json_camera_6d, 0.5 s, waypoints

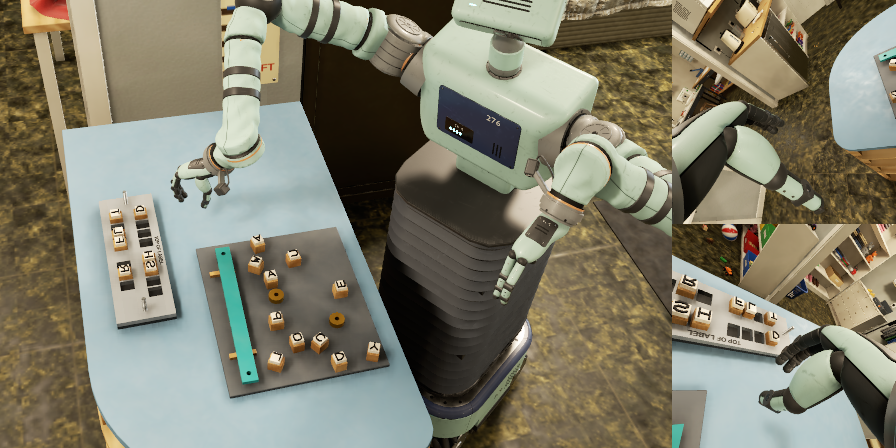R -285 -48 1686, -9 69 72, -93 -31 19, 34, tips 13 16 105, 18 63 105, 4 62 105. L 278 81 1302, -7 69 72, 63 -53 57, 81, tips 13 10 103, 18 -89 104, 3 -90 105. Base. Camera 1308, 8 -69 -72
{"right": {"position": [-0.285, -0.048, 1.686], "rotation": [-0.355, 0.652, -0.670, -0.931, -0.312, 0.189], "gripper": 0.034, "thumb": [0.013, 0.016, 0.105], "index": [0.018, 0.063, 0.105], "middle": [0.004, 0.062, 0.105]}, "left": {"position": [0.278, 0.081, 1.302], "rotation": [-0.774, -0.496, 0.393, 0.628, -0.530, 0.570], "gripper": 0.081, "thumb": [0.013, 0.010, 0.103], "index": [0.018, -0.089, 0.104], "middle": [0.003, -0.090, 0.105]}, "base": [0.000, 0.000, 0.000]}

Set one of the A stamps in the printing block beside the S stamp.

{"right": {"position": [-0.186, -0.025, 1.674], "rotation": [-0.825, 0.362, -0.435, -0.560, -0.628, 0.540], "gripper": 0.034, "thumb": [0.013, 0.015, 0.105], "index": [0.018, 0.063, 0.105], "middle": [0.004, 0.063, 0.105]}, "left": {"position": [0.278, 0.081, 1.302], "rotation": [-0.774, -0.496, 0.392, 0.628, -0.529, 0.571], "gripper": 0.081, "thumb": [0.013, 0.010, 0.103], "index": [0.018, -0.089, 0.104], "middle": [0.003, -0.090, 0.105]}, "base": [0.000, 0.000, 0.000]}
